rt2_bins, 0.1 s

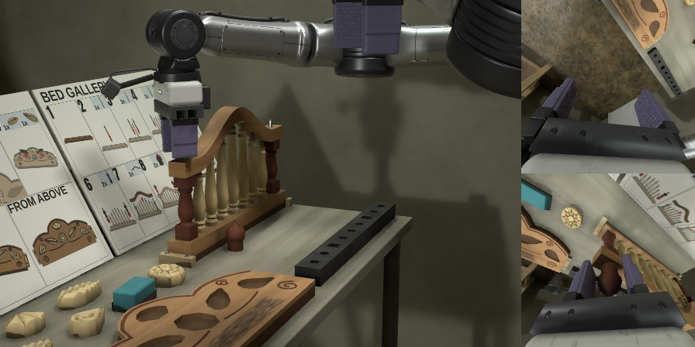R 618 -442 184, -1 0 -100, 18 -98 0, 44. L 442 -77 364, 0 0 -100, 0 -100 0, 94. Base. Camera 729 793 419, -18 -96 -22, -98 19 -1

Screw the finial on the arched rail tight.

0 126 128 129 128 128 139 135 128 128 128 128 128 128 0 128 128 128
